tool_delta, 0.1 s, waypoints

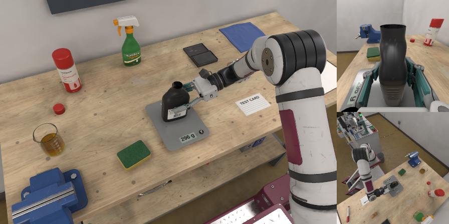R 52 645 545, -88 34 -33, -35 0 94, 56. Camera 743, 4 79 61, 100 -5 0

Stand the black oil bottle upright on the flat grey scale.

R499500497501500500524
